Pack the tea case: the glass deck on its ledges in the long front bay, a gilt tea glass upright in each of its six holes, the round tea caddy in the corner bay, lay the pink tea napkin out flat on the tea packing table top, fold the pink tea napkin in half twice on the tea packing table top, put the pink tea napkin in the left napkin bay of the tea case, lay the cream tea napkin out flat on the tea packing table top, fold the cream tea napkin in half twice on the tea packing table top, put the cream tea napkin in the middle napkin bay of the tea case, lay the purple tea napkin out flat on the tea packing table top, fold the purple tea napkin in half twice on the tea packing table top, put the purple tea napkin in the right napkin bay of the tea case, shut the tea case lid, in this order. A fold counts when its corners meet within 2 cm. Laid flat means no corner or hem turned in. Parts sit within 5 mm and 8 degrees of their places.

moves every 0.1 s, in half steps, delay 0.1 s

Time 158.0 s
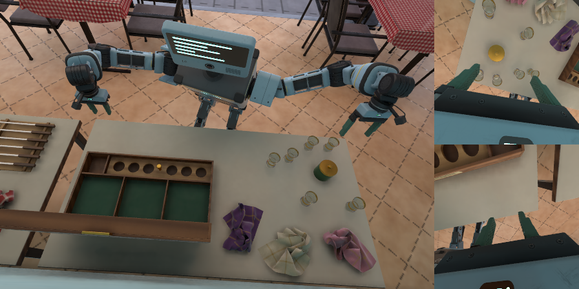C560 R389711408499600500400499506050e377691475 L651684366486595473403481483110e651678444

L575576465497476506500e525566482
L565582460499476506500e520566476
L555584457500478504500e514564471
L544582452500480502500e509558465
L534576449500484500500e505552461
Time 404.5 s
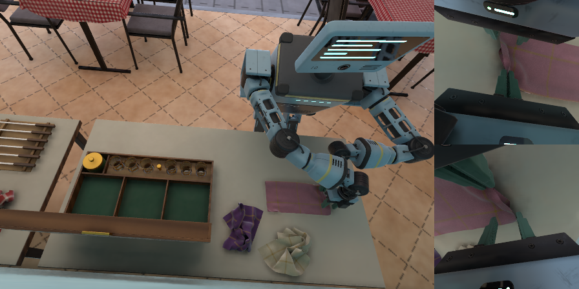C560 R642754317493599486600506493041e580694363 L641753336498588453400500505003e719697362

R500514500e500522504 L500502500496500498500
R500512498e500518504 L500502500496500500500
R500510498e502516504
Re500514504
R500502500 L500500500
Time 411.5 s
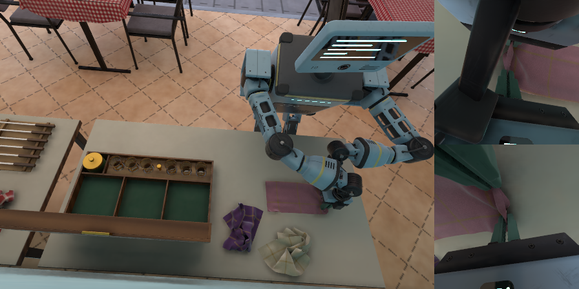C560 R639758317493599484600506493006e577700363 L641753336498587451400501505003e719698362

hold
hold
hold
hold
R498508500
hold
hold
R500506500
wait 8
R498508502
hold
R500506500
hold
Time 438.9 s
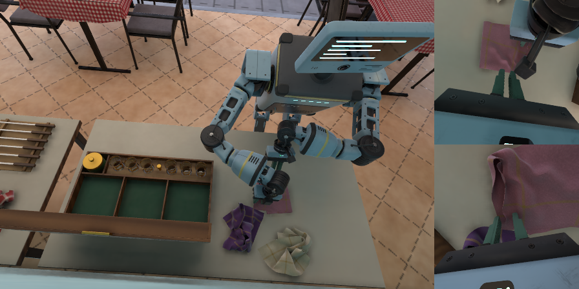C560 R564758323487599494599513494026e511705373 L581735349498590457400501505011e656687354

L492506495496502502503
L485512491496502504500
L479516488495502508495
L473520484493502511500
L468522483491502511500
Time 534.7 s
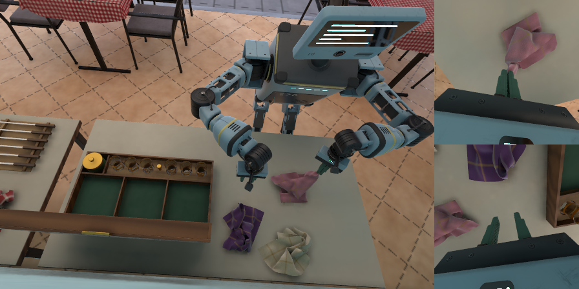C560 R547727338499600501400499506033e499678397 L628727347495599487421504561002e705678373

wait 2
R504502502
R510506505500498500500
R521514506500494498500
R531518509500492498500
R539522513500490498500
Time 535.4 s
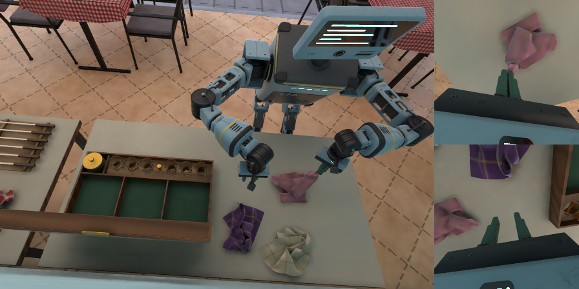C560 R552729340500600501400500502033e500679397 L628727347495599487421504561002e705678373

R543524514500490498500
R544528516500490498500e513506489
R544528516500488496500
R543526514500488496500
R541526513500490498500
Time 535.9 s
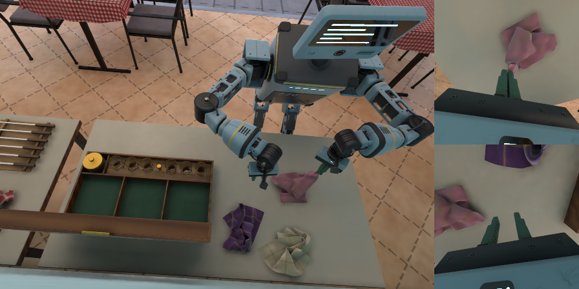C560 R563736343502600500400502493033e503681394 L628727347495599487421504561002e705678373

R541526515502490498500
R544526516502488496500
R544526516500488496500
R544526516500490498500
R541528515500490498500
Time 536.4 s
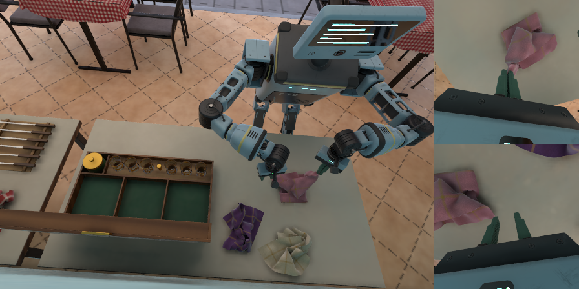C560 R574743348504600501402504482033e507685391 L628727347495599487421504561002e705678373

R537532513500490498500e517510489
R531538509500494498500
R527542506
R518542504
R512538505
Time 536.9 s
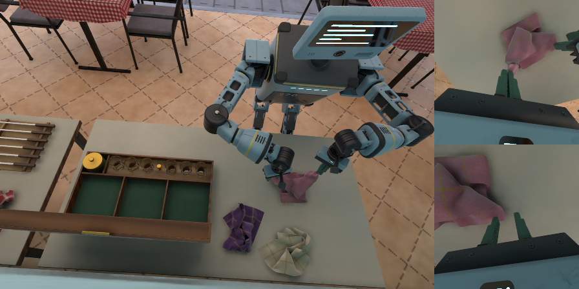C560 R583754351505600502403506477033e513691388 L628727347495599487421504561002e705678373

R508526503
R506516501
hold
R500502500
hold
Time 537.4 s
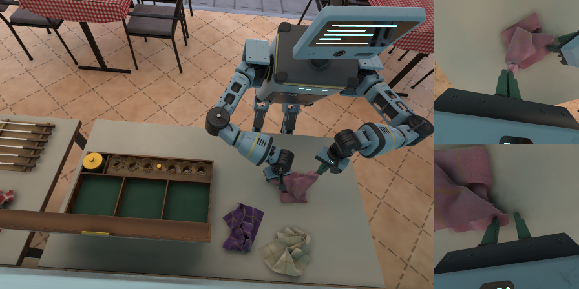C560 R585758351505600502403506477033e514693387 L628727347495599487421504561002e705678373

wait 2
R502500500500500500496
R502500500500500500491
R502500500
R504500500500500500495
R504500500
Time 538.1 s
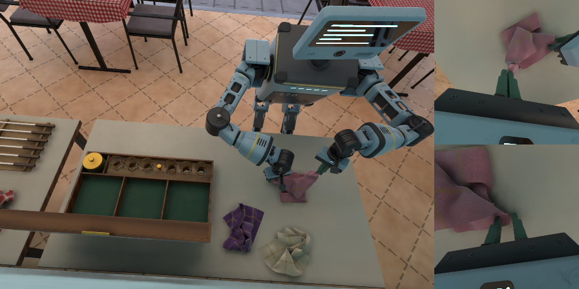C560 R585758351505600502403506477024e514693387 L628727347495599487421504561002e705678373

R504500500500500500495
R504500502
R504500502500500500495
R504500502
R504502502500500500497
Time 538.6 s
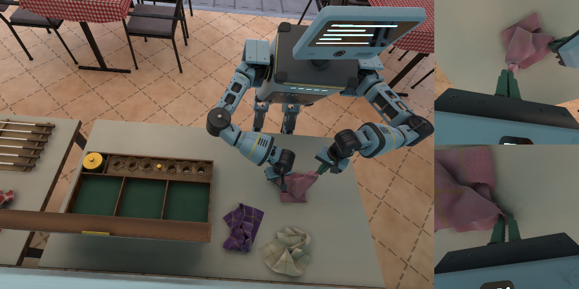C560 R586758351505600501403506477008e515694387 L628727347495599487421504561002e705678373

R504502502
hold
R502508502
hold
R502508502
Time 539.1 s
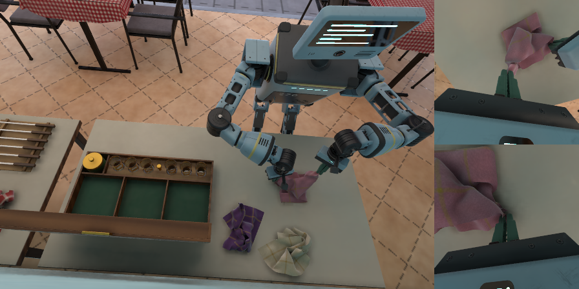C560 R587757351506600501403506477004e516693386 L628727348495599487421504561002e705678373

hold
hold
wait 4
R500506502500498500500
R500504502500496502509
R500502500500496504500
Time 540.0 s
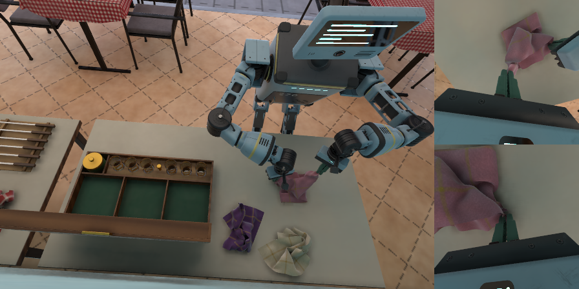C560 R587757352505600501403505476005e516693386 L628727347495599487421504561002e705678373

R500500500501496506520
R502490502500496504500
R502486504500498502510
R502484504
R504486502500500500503
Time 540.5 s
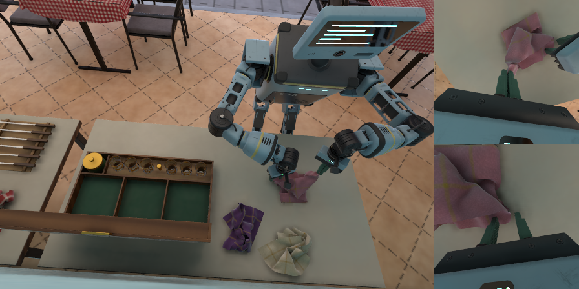C560 R588755352502600501404502473035e517692385 L628727347495599487421504561002e705678373

R502492500
R500496500
hold
R500498500
hold
hold
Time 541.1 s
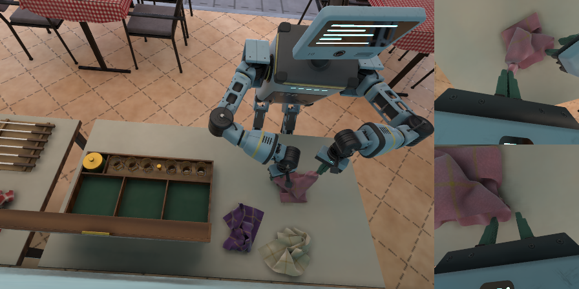C560 R588754352502600501404502473038e517691385 L628727347495599487421504561002e705678373

hold
R502502500
R504504502500502498500
R504508502500504498500
R504510502500506498500e500500500
R504514502
R502514502
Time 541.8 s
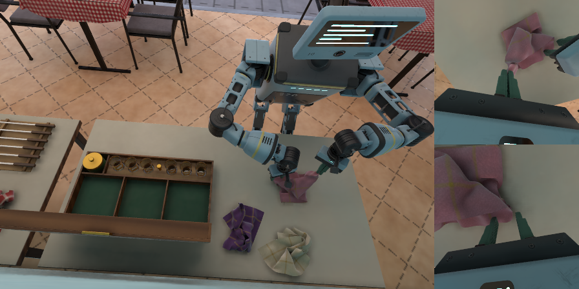C560 R589755353503600501403504476038e518692385 L628727347495599487421504561002e705678373

R502514502
R502512502500500498500
R500508500
R500504500
R500502500
